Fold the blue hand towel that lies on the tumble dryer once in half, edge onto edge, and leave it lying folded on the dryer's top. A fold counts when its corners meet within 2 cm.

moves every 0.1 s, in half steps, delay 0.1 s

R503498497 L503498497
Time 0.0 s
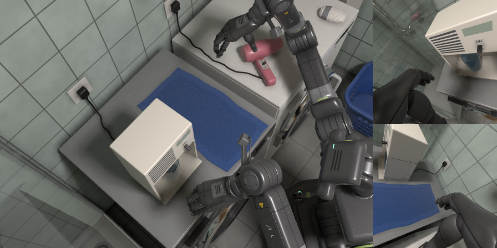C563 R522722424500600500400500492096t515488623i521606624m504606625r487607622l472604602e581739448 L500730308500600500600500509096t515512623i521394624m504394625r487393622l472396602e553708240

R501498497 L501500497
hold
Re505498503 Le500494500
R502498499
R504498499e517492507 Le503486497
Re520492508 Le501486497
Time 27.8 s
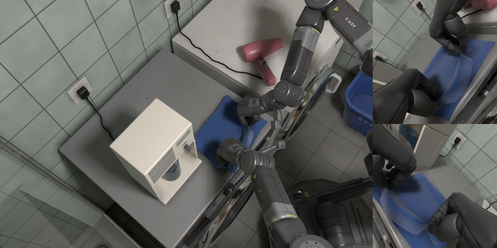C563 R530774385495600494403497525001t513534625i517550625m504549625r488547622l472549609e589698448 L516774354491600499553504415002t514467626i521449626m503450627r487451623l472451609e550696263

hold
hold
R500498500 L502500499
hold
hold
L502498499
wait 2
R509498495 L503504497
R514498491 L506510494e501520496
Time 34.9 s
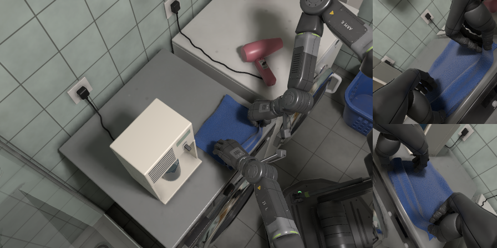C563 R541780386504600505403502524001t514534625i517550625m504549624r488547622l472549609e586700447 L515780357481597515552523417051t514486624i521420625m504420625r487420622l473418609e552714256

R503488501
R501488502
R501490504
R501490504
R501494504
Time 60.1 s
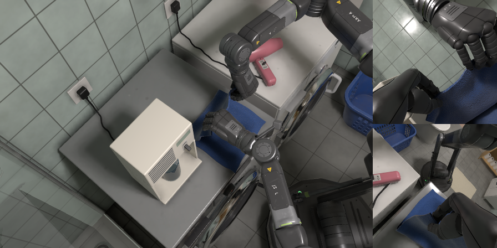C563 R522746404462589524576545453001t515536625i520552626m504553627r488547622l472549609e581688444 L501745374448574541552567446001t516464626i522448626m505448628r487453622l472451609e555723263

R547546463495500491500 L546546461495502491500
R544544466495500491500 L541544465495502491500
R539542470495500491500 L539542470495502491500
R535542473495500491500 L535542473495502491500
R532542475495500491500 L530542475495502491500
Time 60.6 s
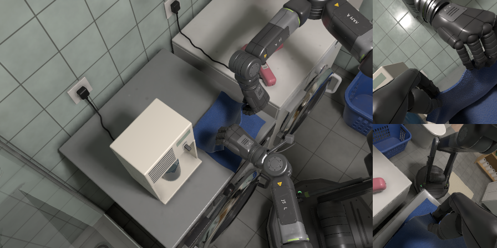C563 R532756396468592521578538451001t515536625i520552626m504553627r488547622l472549609e582692445 L511756366453579539555561443001t516464626i522448626m505448628r487453622l472451609e558729254

R528542476493500492500 L527542478495502491500
R523540480493500492500 L523542482495502491500e504504488
R515526487 L517526488496502493500e500498494
Le497496499
hold
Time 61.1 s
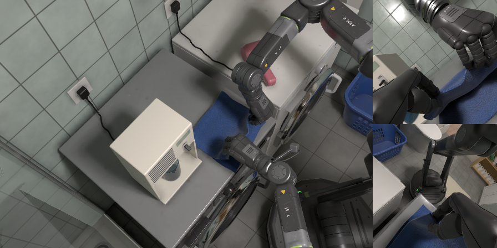C563 R538767391474595516581531449001t515536625i520552626m504553627r488547622l472549609e581695444 L517766361460584536558554439001t516464626i522448626m505448628r487453622l472451609e559731250

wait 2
L501498497
R504500499 L501500497
R509512495503500503500 L506512494503500501500
R516524490506500506500 L513524489505500503500
R519530487507500508500 L516532486505500503500
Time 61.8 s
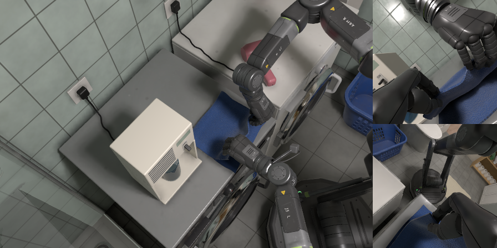C563 R539768391473595517580532450001t515536625i520552626m504553627r488547622l472549609e581695444 L517767360460584537558555440001t516464626i522448626m505448628r487453622l472451609e560732249

R517530488505500509500 L515532487505500503500
R514526491505500509500 L511528490505502503500
R512524492504500507500 L510524492
R510520492502500506500 L508520493503500501500e511514496
R509518495501498504500 L509518495503500501500
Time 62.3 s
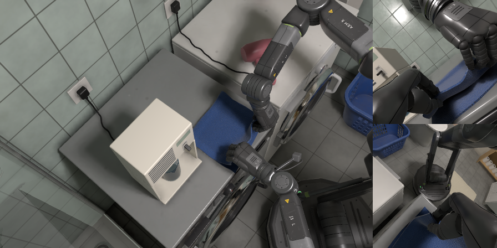C563 R541774389467592521578539451001t515536625i520552626m504553627r488547622l472549609e580697444 L519774358459582540557557441001t516464626i522448626m505448628r487453622l472451609e565740246

R507516496502500506500 L507518496
R507514496504500505500 L507516496502502499500
R505510496 L505512496
R503508497503500503500 L503508495504502499500
R503504497 L501504497
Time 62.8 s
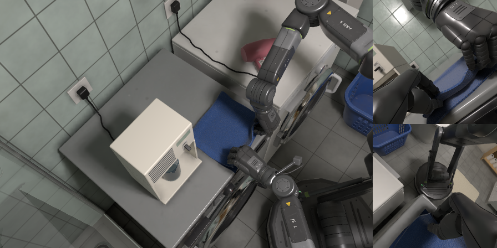C563 R543779388464590523577543452001t515536625i520552626m504553627r488547622l472549609e580699444 L521778358459581541556558442001t516464626i522448626m505448628r487453622l472451609e567743246

hold
R501498497
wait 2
Rt502521492i500490496m500493496r499502500l500502500 Lt501475491i498509496m500508495r500498500l499498501
R499496498t501506497i501505501m500504498r499508500l498510501 L501496497t500492496i499496499m499495498r500492500l498490502
R499494498t501490499i501516501m500517499r499526502l499522501 L503494497t500510498i499483500m499486499r498474502l499478501
R499492498t500483499i501520500m500521499r499525500l500522500 L503494497t500518499i499479501m500483499r499476500l500477500
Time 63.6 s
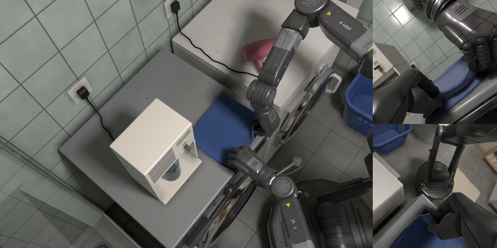C563 R543779388463590524576544453002t515536625i520553626m504554627r487550622l472552609e580699444 L521779358459581543556559442002t515463626i522447626m504447627r487451622l471449610e568744245

Rt500480500i501519499m500518499r501519500l501514500 L504494499t500521499i499480499m500486498r501482500
R503494497t500489500i500511498m500508499r501507498l501508499 L505494496t500512500i500491499m500489499r502492498l501493499
R505494496i500504499l501505499 L507494496t500503500r501497499l501496499
R504494494e497492499 L506494494l501497499
R506494494 L509494495
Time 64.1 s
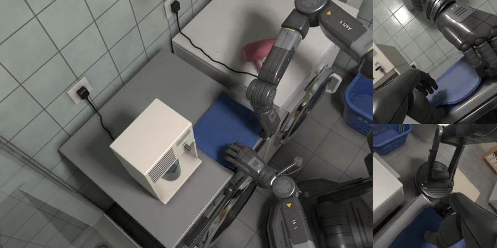C563 R543778388463590524576544453041t515519624i521575625m504574625r487575622l472575609e580699444 L521778357459581542556559442041t515482624i521425625m504427625r488425622l472425610e568743245

R506494492 L508494493
R508494491 L510496492
R508494491 L510496492
R508494491 L513494494
R509494490 L512494492
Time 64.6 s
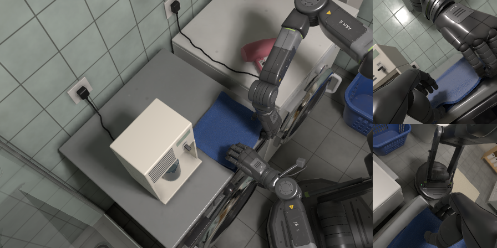C563 R544778386463590524576544453041t515519624i521575625m504574625r487575621l472577609e579698443 L523777356459581542556559442040t515481625i521425625m504426625r487425621l472423609e569743243

R511492490 L513492489
R513488489499500498500 L515490487
R513482487497500497500 L517484488
R515478487497500497500 L519480487
R516474490496500495500 L516474486498500501500
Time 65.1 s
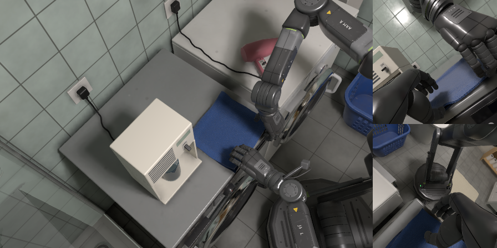C563 R546776384464590523577543453041t515519624i521575625m504574625r487575621l472577609e579697443 L526776354459581542557559442040t515481625i521425625m504426625r487425621l472423609e569743240

R517472494496500493500 L513472483497500499500e489476485
R518468502494500489500 L511468484497500497500e483468487
R517464507494500489500 L509466482496500495500
R518460515494500487500 L509462482494500496500
R518458517492500488500 L507458483494500496500
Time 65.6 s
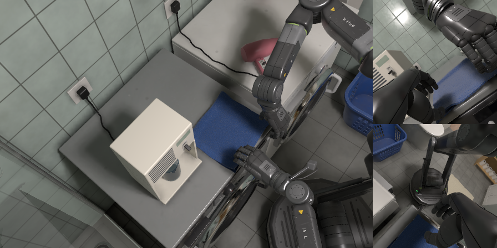C563 R550769383470593519579536451041t515519624i521575625m504574625r487575621l472577609e582696445 L529769350460582541557557441040t515481625i521425625m504426625r487425621l472423609e567738237

R520456523492500488500 L507454483494500496500
R522452528492500488500 L504450482496500495500
R522448533494500489500 L504448480494500496500e481450487
R522448535494500489500 L504450482494500496500e481448487
R515464525 L504464488e485462494
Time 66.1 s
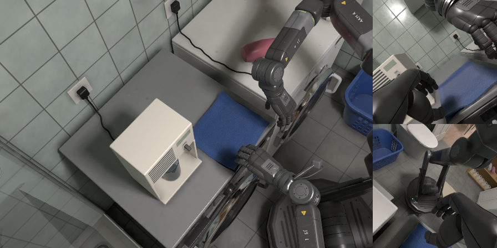C563 R554760388478597513582525449041t515519624i521575625m504574625r487575621l472577609e591694450 L530760346463585538559553439040t515481625i521425625m504426625r487425621l472423609e563728233

hold
hold
hold
hold
hold
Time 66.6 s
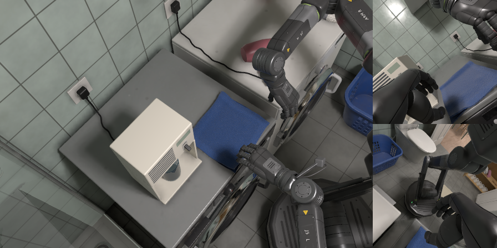C563 R557755392482598511583521448041t515519624i521575625m504574625r487575621l472577609e595693451 L531755345464586535560550438040t515481625i521425625m504426625r487425621l472423609e561723232

hold
hold
L501498497
hold
hold
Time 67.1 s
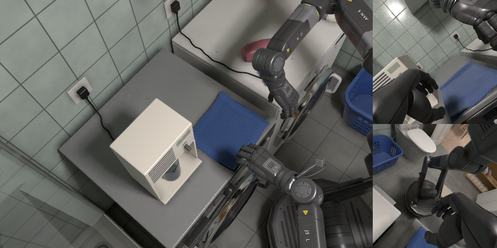C563 R557755392482598511583521448041t515519624i521575625m504574625r487575621l472577609e595693451 L530755345464586535560550438040t515481625i521425625m504426625r487425621l472423609e561723232

hold
hold
hold
hold
hold
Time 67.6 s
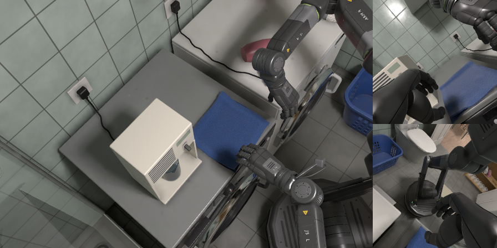C563 R557755392482598511583521448041t515519624i521575625m504574625r487575621l472577609e595693451 L530755345464586535560550438040t515481625i521425625m504426625r487425621l472423609e561723232

done
